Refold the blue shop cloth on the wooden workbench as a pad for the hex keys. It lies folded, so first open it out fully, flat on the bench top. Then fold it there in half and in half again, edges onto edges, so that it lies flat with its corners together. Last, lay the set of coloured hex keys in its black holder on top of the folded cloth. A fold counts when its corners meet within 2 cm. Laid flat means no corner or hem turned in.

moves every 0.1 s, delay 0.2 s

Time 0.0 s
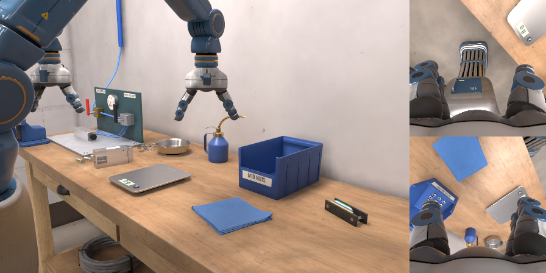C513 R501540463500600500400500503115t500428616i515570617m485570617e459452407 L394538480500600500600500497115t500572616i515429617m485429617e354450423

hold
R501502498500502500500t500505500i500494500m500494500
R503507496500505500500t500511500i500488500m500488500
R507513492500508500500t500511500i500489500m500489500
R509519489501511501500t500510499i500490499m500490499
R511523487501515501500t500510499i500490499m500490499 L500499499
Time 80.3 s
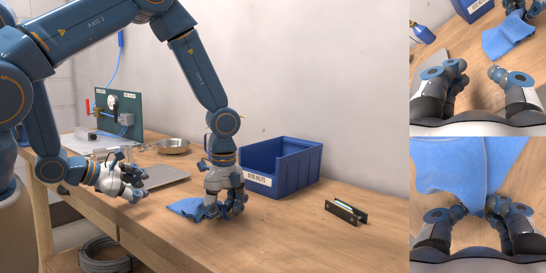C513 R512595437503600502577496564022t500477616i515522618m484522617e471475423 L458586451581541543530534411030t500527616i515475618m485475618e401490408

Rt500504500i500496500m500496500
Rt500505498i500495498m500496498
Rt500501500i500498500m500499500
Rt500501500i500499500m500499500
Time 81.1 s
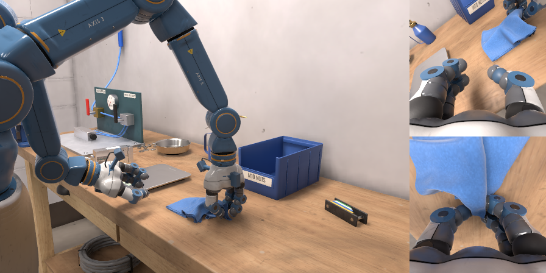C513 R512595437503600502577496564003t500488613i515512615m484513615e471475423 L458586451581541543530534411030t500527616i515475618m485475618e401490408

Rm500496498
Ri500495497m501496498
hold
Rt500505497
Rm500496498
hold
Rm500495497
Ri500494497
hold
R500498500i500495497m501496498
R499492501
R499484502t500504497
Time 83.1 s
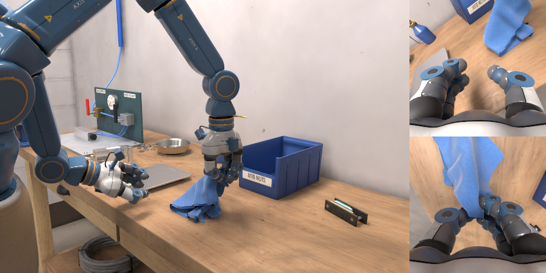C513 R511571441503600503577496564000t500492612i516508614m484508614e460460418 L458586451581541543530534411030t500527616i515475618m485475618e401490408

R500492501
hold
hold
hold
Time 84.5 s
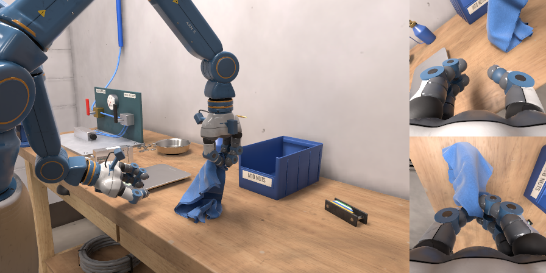C513 R510563442503600502577496564000t500492612i516508614m484508614e457456416 L458586451581541543530534411030t500527616i515475618m485475618e401490408

R495463499e485483485
R495460499
R496459499
R495459499
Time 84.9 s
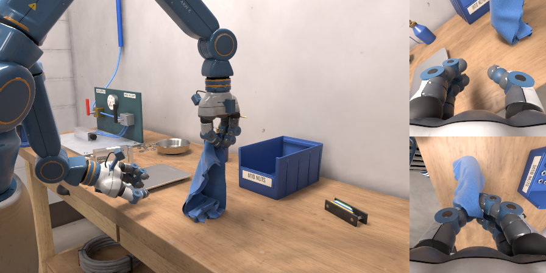C513 R508548442503600503577496564000t500492612i516508614m484508614e451448408 L458586451581541543530534411030t500527616i515475618m485475618e401490408

R495459499
R495459499
R495459499
R495461499
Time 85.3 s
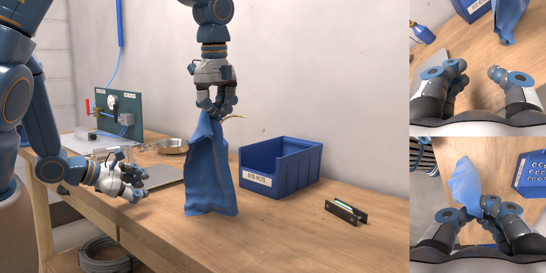C513 R506530441503600503577496564000t500492612i516508614m484508614e448442397 L458586451581541543530534411030t500527616i515475618m485475618e401490408

R496465499
R497470499
R497477500
R498485500
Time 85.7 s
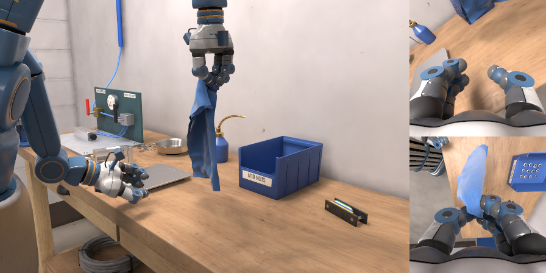C513 R504513441503600503577496564000t500492612i516508614m484508614e448441387 L458586451581541543530534411030t500527616i515475618m485475618e401490408

R499493499
hold
hold
R500500500
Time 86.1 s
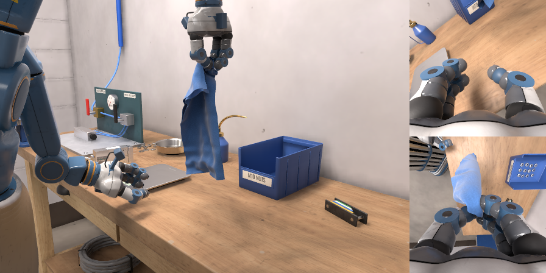C513 R504508441503600502577496564000t500492612i516508614m484508614e448441385 L458586451581541543530534411030t500527616i515475618m485475618e401490408

hold
hold
hold
hold
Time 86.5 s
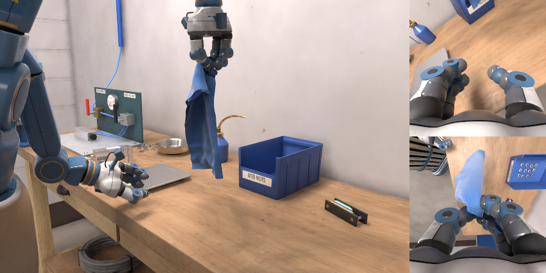C513 R504508441503600502577496564000t500492612i516508614m484508614e448441385 L458586451581541543530534411030t500527616i515475618m485475618e401490408

hold
hold
hold
hold
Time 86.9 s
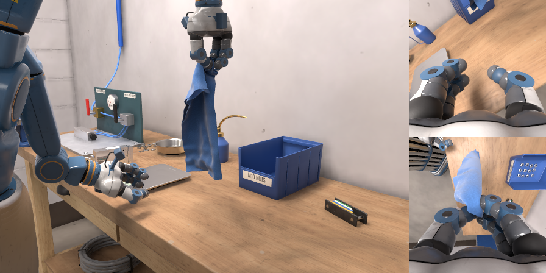C513 R504508441503600502577496564000t500492612i516508614m484508614e448441385 L458586451581541543530534411030t500527616i515475618m485475618e401490408

hold
hold
hold
hold
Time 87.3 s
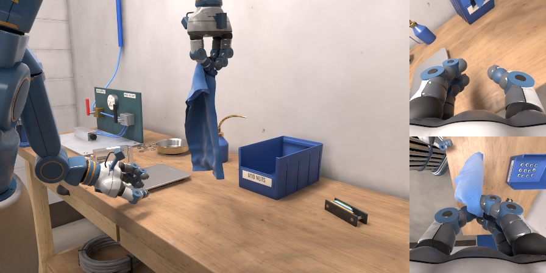C513 R504508441503600502577496564000t500492612i516508614m484508614e448441385 L458586451581541543530534411030t500527616i515475618m485475618e401490408

hold
hold
hold
hold
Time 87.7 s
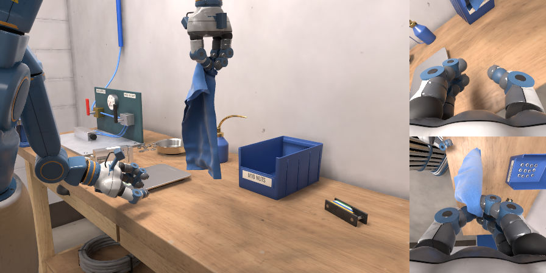C513 R504508441503600502577496564000t500492612i516508614m484508614e448441385 L458586451581541543530534411030t500527616i515475618m485475618e401490408

hold
hold
hold
hold
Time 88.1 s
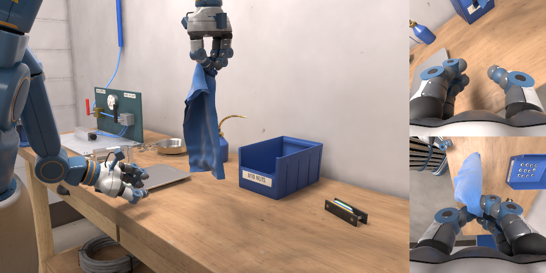C513 R504508441503600502577496564000t500492612i516508614m484508614e448441385 L458586451581541543530534411030t500527616i515475618m485475618e401490408

hold
hold
hold
hold
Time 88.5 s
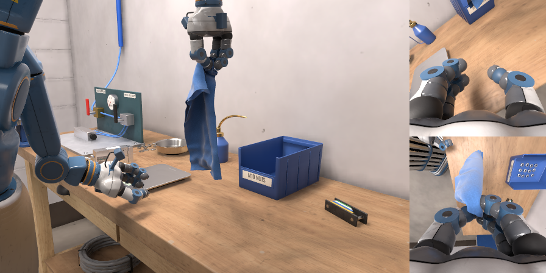C513 R504508441503600502577496564000t500492612i516508614m484508614e448441385 L458586451581541543530534411030t500527616i515475618m485475618e401490408

hold
hold
hold
hold
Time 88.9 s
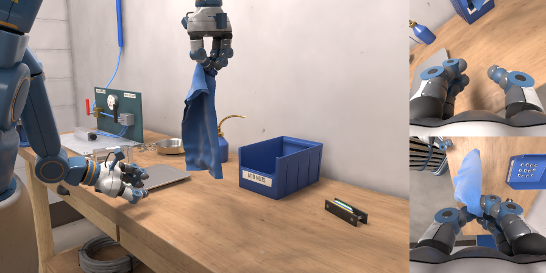C513 R504508441503600502577496564000t500492612i516508614m484508614e448441385 L458586451581541543530534411030t500527616i515475618m485475618e401490408

hold
hold
hold
hold
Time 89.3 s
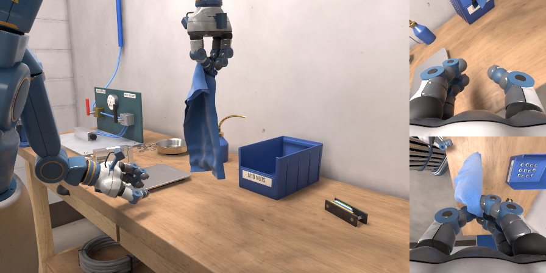C513 R504508441503600502577496564000t500492612i516508614m484508614e448441385 L458586451581541543530534411030t500527616i515475618m485475618e401490408

hold
hold
hold
hold
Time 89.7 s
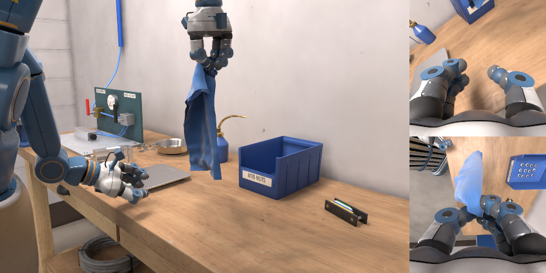C513 R504508441503600502577496564000t500492612i516508614m484508614e448441385 L458586451581541543530534411030t500527616i515475618m485475618e401490408

hold
hold
hold
hold
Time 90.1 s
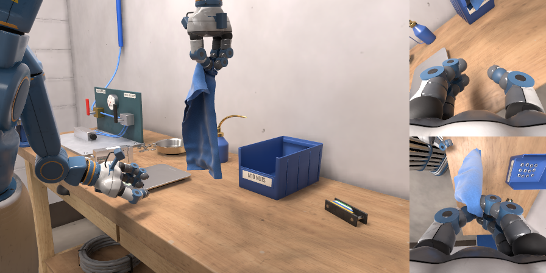C513 R504508441503600502577496564000t500492612i516508614m484508614e448441385 L458586451581541543530534411030t500527616i515475618m485475618e401490408

hold
hold
hold
hold
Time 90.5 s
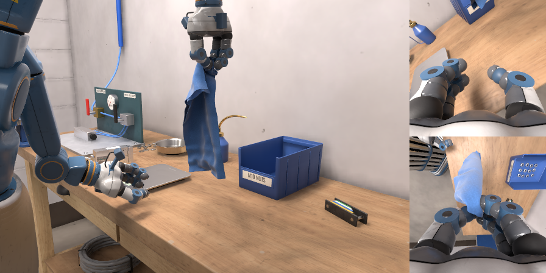C513 R504508441503600502577496564000t500492612i516508614m484508614e448441385 L458586451581541543530534411030t500527616i515475618m485475618e401490408

hold
hold
hold
hold
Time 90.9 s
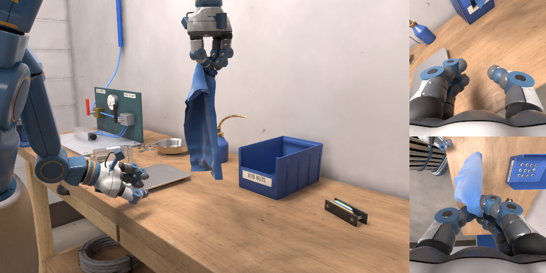C513 R504508441503600502577496564000t500492612i516508614m484508614e448441385 L458586451581541543530534411030t500527616i515475618m485475618e401490408

hold
hold
hold
hold
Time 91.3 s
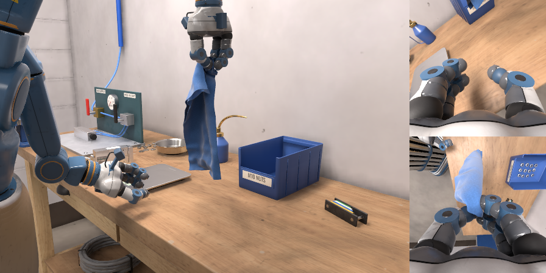C513 R504508441503600502577496564000t500492612i516508614m484508614e448441385 L458586451581541543530534411030t500527616i515475618m485475618e401490408

hold
hold
hold
hold
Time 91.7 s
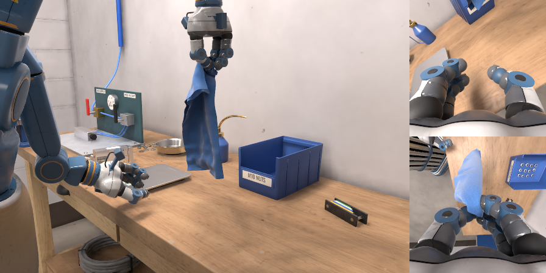C513 R504508441503600502577496564000t500492612i516508614m484508614e448441385 L458586451581541543530534411030t500527616i515475618m485475618e401490408

hold
hold
hold
hold
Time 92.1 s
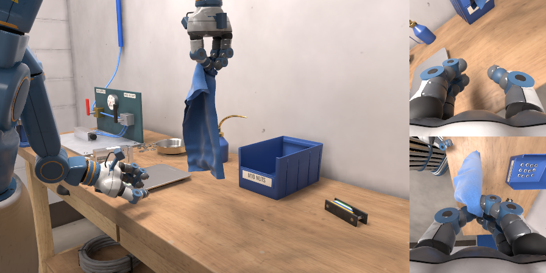C513 R504508441503600502577496564000t500492612i516508614m484508614e448441385 L458586451581541543530534411030t500527616i515475618m485475618e401490408

hold
hold
hold
hold
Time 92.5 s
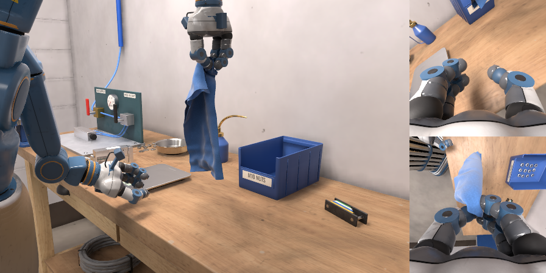C513 R504508441503600502577496564000t500492612i516508614m484508614e448441385 L458586451581541543530534411030t500527616i515475618m485475618e401490408

hold
hold
hold
hold
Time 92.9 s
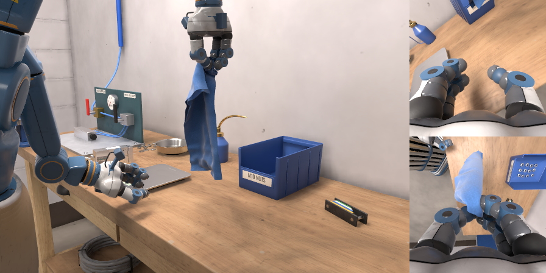C513 R504508441503600502577496564000t500492612i516508614m484508614e448441385 L458586451581541543530534411030t500527616i515475618m485475618e401490408

hold
hold
hold
hold
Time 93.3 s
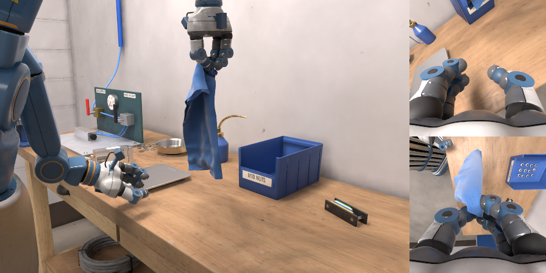C513 R504508441503600502577496564000t500492612i516508614m484508614e448441385 L458586451581541543530534411030t500527616i515475618m485475618e401490408

hold
hold
L503497503498503499500
L505495507496506498500
L507493511495509497500
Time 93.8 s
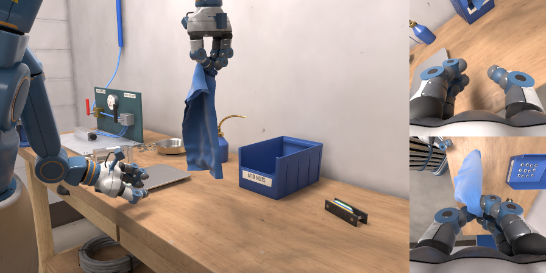C513 R504508441503600502577496564000t500492612i516508614m484508614e448441385 L458586451581541542529534410030t500527616i515475618m485475618e400489410

L510491513493513496500
L511489514492514496500e482501532
L510489515492515496500e482505530
L510489515492515495500
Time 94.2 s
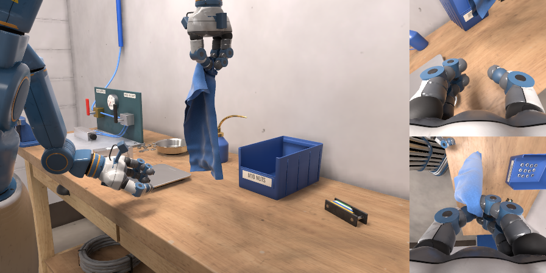C513 R504508441503600502577496564000t500492612i516508614m484508614e448440385 L462582456588540525516524404030t500527616i515475618m485475618e394489422

L511490516492515495500
L511489516492515496500
L510490516493514496500
L510490515493514496500
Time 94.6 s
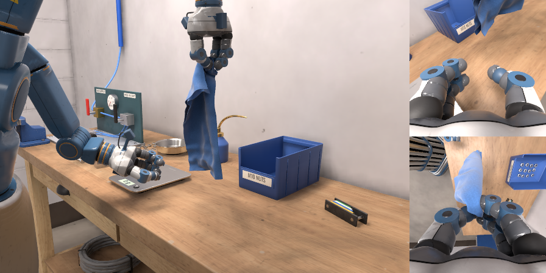C513 R504508441503600502577496564000t500492612i516508614m484508614e448441385 L467578463594535499495512401030t500527616i515475618m485475618e387495434

L509491512493513496500
L507493509495509497500
L504496506497506498500
L502498503498503499500
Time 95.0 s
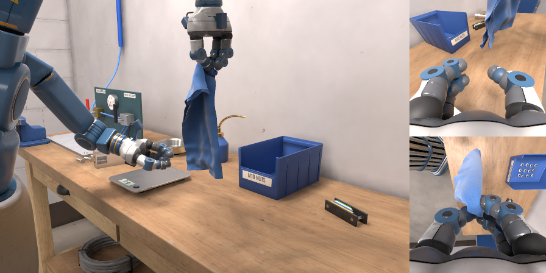C513 R504508441503600502577496564000t500492612i516508614m484508614e448441385 L471574470593529477476502403030t500527616i515475618m485475618e384506440

hold
L500499500500500500500
hold
hold
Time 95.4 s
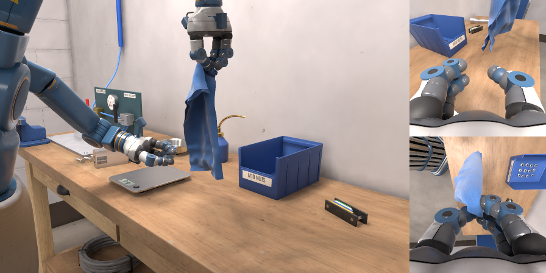C513 R504508441503600502577496564000t500492612i516508614m484508614e448441385 L472573471592527473472500404030t500527616i515475618m485475618e384508440

L505503493
L510507487
L514509483
L515509482
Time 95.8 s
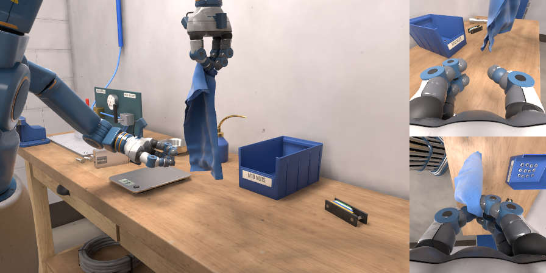C513 R504508441503600502577496564000t500492612i516508614m484508614e448441385 L474574468592527473471500404030t500527616i515475618m485475618e385509439

L515509482
L514507484
L512504486
L510502488
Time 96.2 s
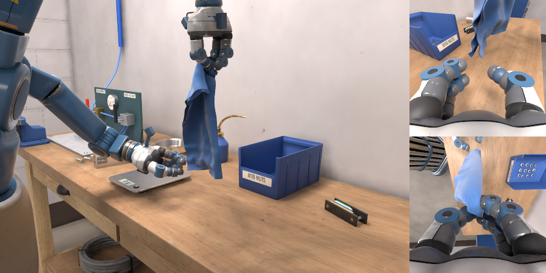C513 R504508441503600502577496564000t500492612i516508614m484508614e448441385 L481578461592527473472500404030t500527616i515475618m485475618e389512436

L509500490
L509500491
L510499491
L510498491
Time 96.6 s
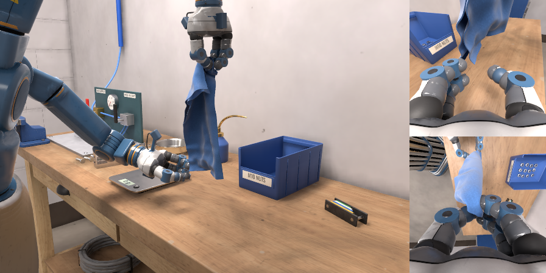C513 R504508441503600502577496564000t500492612i516508614m484508614e448441385 L485579456592527473472500404030t500527616i515475618m485475618e391513433

L508496493
L507494494
L507492494
L507491495
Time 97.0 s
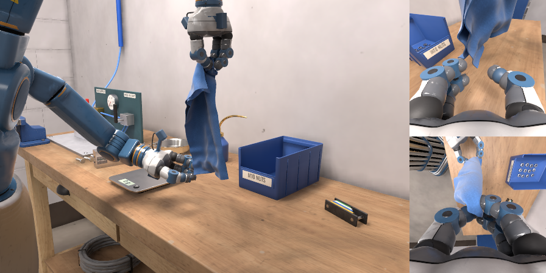C513 R504508441503600502577496564000t500492612i516508614m484508614e448441385 L489577453592527473472500404030t500527616i515475618m485475618e393512431

L507491496
L506492497
L503495498
hold
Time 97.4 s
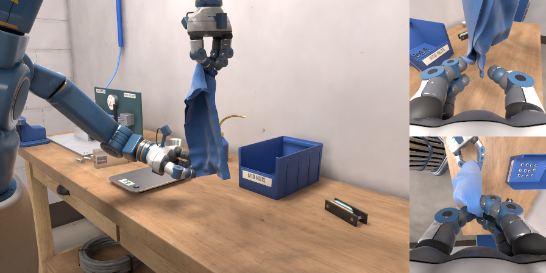C513 R504508441503600502577496564000t500492612i516508614m484508614e448441385 L492574451592527473472500404030t500527616i515475618m485475618e394510430

hold
hold
hold
hold
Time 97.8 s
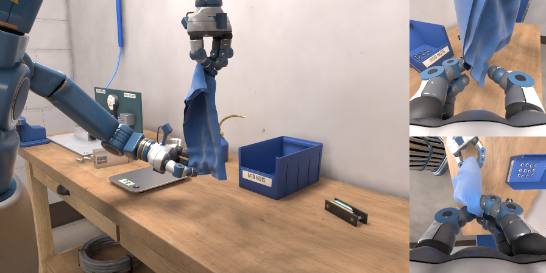C513 R504508441503600502577496564000t500492612i516508614m484508614e448441385 L492573451592527473472500404030t500527616i515475618m485475618e394510429

hold
hold
hold
hold
hold
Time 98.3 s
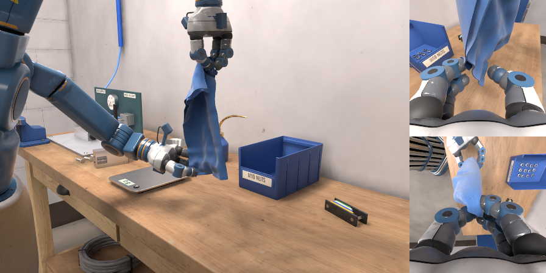C513 R504508441503600502577496564000t500492612i516508614m484508614e448441385 L492573451592527473472500404030t500527616i515475618m485475618e394510429

hold
L499504499
L497508499
L497508498
L497506496
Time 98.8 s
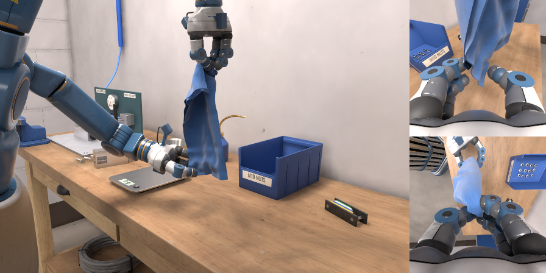C513 R504508441503600502577496564000t500492612i516508614m484508614e448441385 L492575450592527473472500404030t500527616i515475618m485475618e394511430

L497503493
L497501492
L498500494501501501500
hold
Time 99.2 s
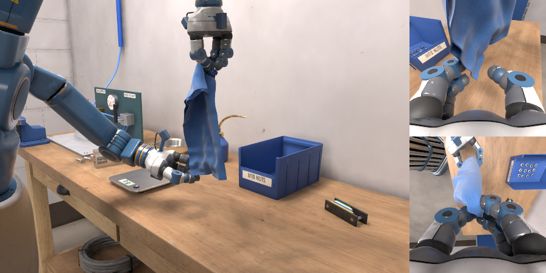C513 R504508441503600502577496564000t500492612i516508614m484508614e448441385 L491577448592527473472500404030t500527616i515475618m485475618e394510430

L500500500500500500500
hold
hold
hold
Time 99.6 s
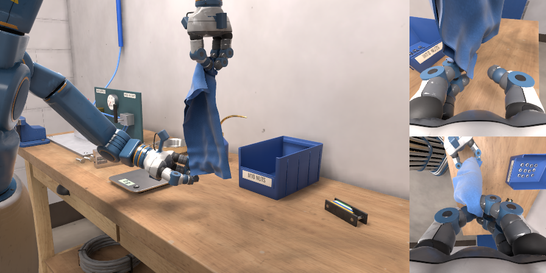C513 R504508441503600502577496564000t500492612i516508614m484508614e448441385 L490577447592528472471500404030t500527616i515475618m485475618e394510429

hold
hold
hold
L501497501
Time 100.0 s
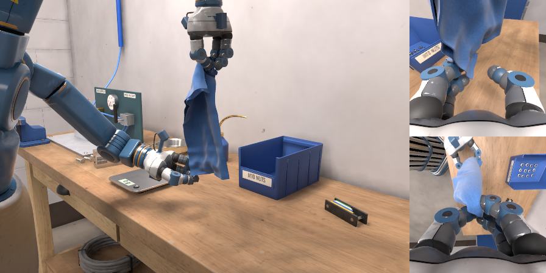C513 R504508441503600502577496564000t500492612i516508614m484508614e448441385 L490577448592528472471500404030t500527616i515475618m485475618e394510429

L503494503
L503492502
L502491500
L502491500
L502492500
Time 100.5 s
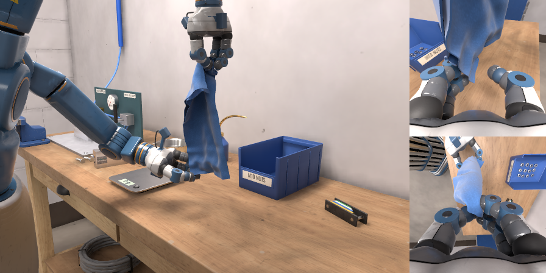C513 R504508441503600502577496564000t500492612i516508614m484508614e448441385 L491575448592528472471500404030t500527616i515475618m485475618e394508429

hold
hold
L500500499
hold
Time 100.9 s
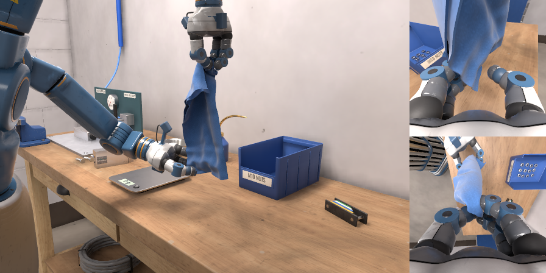C513 R504508441503600502577496564000t500492612i516508614m484508614e448441385 L492572448592528472471500404030t500527616i515475618m485475618e394507429

hold
L500500500
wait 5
L500499501t500498500i500503500m500503500
L501499503t500493500i500505500m500505500
L501500503t500490500i500506500m500506500
L501500503t500495500i500506500m500506500
